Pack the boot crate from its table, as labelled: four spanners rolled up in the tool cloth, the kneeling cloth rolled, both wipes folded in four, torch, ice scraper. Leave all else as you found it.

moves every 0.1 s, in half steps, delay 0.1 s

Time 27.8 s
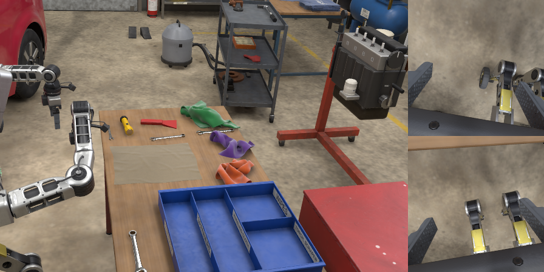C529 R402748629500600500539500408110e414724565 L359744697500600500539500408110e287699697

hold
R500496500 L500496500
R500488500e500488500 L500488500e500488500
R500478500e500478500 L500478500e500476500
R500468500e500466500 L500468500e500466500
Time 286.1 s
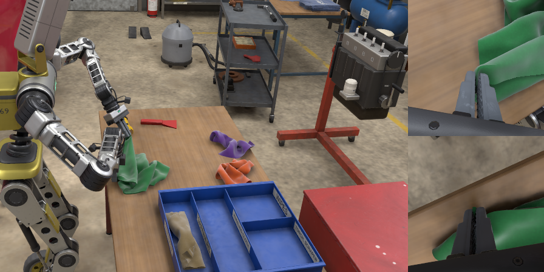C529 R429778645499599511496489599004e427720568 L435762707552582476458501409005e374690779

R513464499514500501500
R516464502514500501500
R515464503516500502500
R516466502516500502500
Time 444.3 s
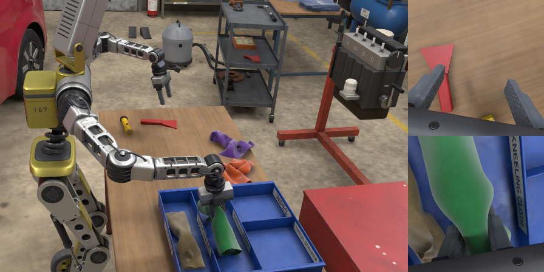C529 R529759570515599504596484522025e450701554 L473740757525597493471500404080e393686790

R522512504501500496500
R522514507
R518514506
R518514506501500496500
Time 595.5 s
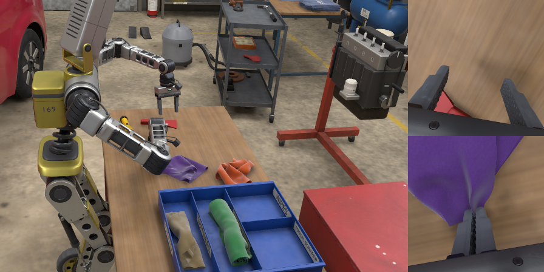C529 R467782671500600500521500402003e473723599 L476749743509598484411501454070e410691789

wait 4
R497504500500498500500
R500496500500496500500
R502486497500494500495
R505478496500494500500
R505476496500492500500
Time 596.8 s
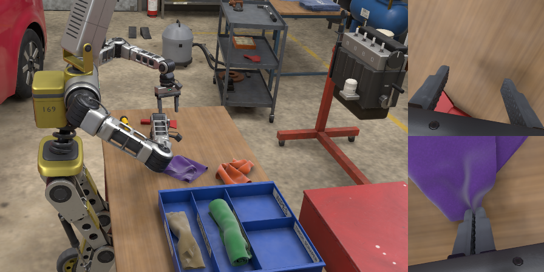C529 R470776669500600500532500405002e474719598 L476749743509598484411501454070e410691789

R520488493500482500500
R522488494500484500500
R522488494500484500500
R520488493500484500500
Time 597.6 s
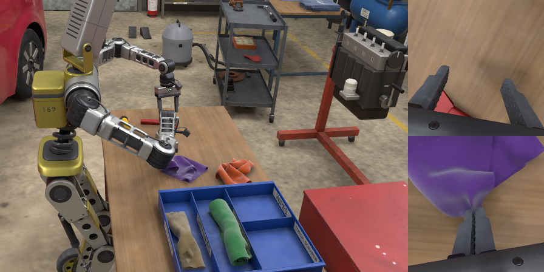C529 R479770666500600500554500416002e476714594 L476749743509598484411501454070e410691789

R525500493500482500500
R525500493500482500500
R524500495500482500500
R524502495500482500500
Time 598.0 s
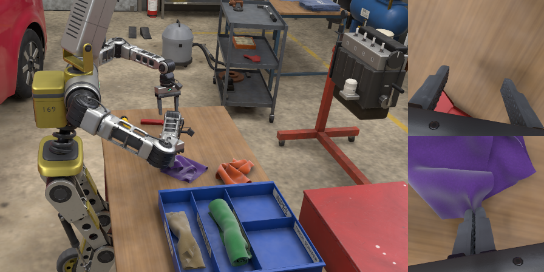C529 R484770664500600500565500424002e476712593 L476749743509598484411501454070e410691789

R524500495500482500500
R525500493501482498500
R523500492501482498500
R520504490500484500500
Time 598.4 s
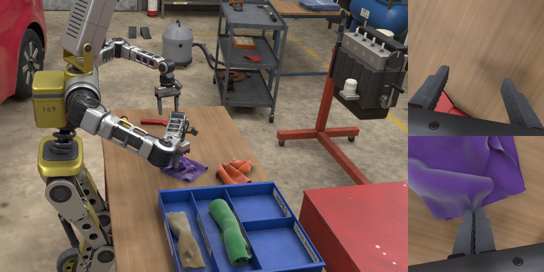C529 R489770663500600500574500433002e477711592 L476749743509598484411501454070e410691789

R515510489500488500500
R509516487500490500500
R508518486500492500500
R509520484500492500500
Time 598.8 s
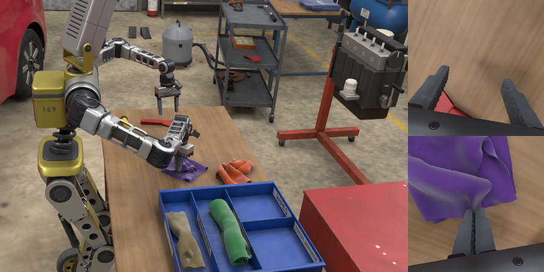C529 R492773661500600500580500440002e476710591 L476749743509598484411501454070e410691789

R511520485500492500500
R509518487500494500500e499498494
R506512492500496500500
hold
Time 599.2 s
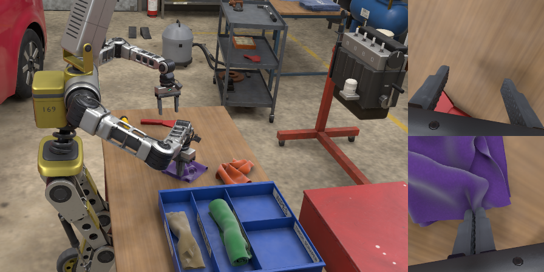C529 R494777658500600500583500444002e475711589 L476749743509598484411501454070e410691789

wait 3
R502502497
R505506494
R507508490497500500500
R507508490497500500514
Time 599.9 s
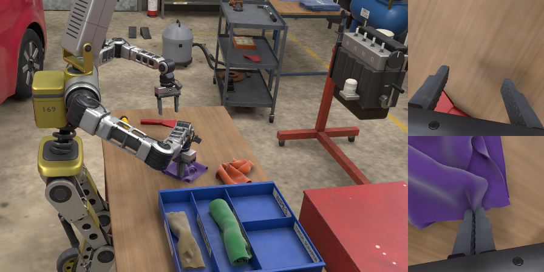C529 R494777657500600501583500444002e475711588 L476749743509598484411501454070e410691789

R506504492500500500510
R508502493500502500513
R509500494
R509498494500500500520
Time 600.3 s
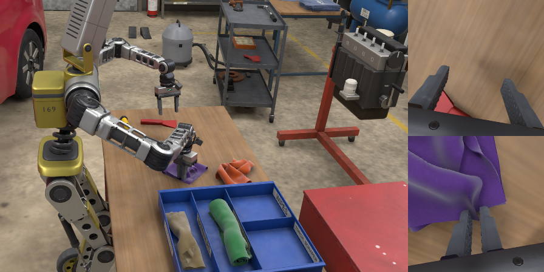C529 R496778655500600500583500444015e475711588 L476749743509598484411501454070e410691789

R509496494
R506492495500500500506
R502482497
R501472498500500500510
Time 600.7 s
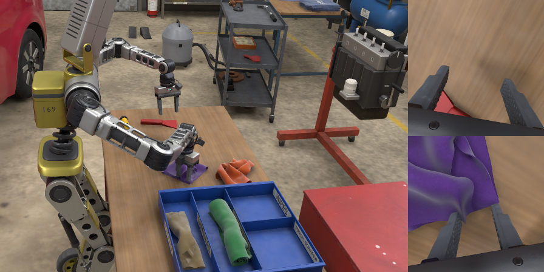C529 R498778654500600500582500443041e475710587 L476749743509598484411501454070e410691789

R500466500
R502464501500498500507
R505464506500492500500
R509464514500484500508
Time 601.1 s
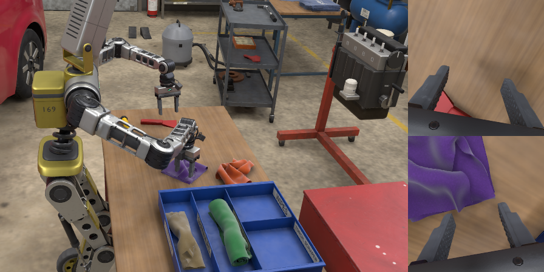C529 R498771654500600500583500444058e476708586 L476749743509598484411501454070e410691789

R513466517500480500500
R513468517500480500507
R514468515500480500500
R514468515500480500508
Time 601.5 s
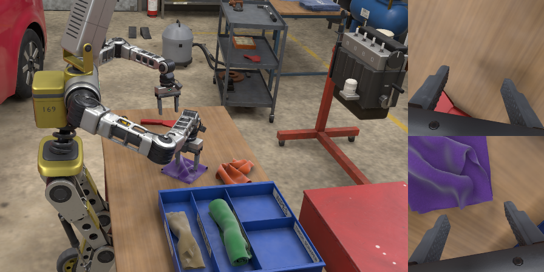C529 R500764657500600500589500455073e478704589 L476749743509598484411501454070e410691789

R515466516500480500500
R515470516500482500500
R510480510500488500500
R502494504
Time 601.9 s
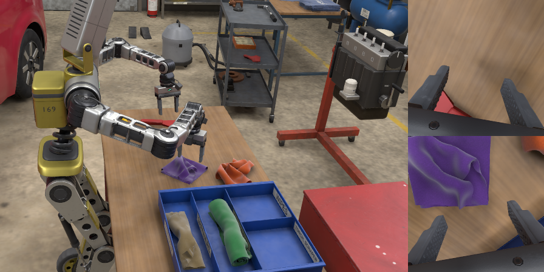C529 R503757660500600500595500468081e479701592 L476749743509598484411501454070e410691789

hold
hold
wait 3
R501502498
hold
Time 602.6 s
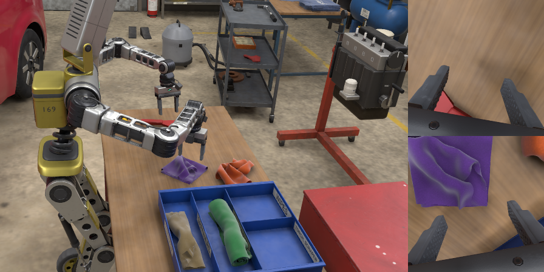C529 R504756661500600500596500470081e480701593 L476749743509598484411501454070e410691789

hold
hold
R502508507500486500493
R505518516500472500486e504498515
R507524520500466500500
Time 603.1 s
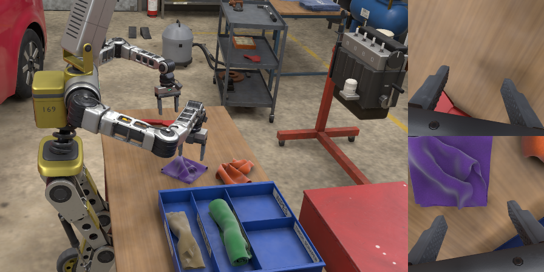C529 R504757661500600500597500474074e480701593 L476749743509598484411501454070e410691789

R507522520500466500494
R505522521500466500500
R505520521500468500493
R507522518500468500500
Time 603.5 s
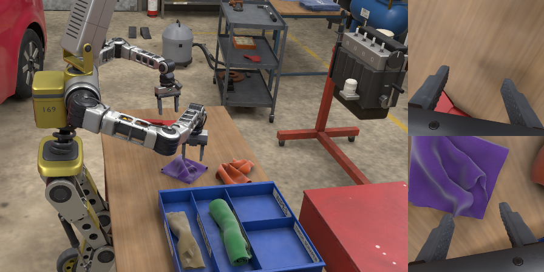C529 R505762665500600500600500499061e480702598 L476749743509598485411501454070e410691789

R509524519502466501494
R509524519502466501500
R506522519501466498493
R506522519501468498500
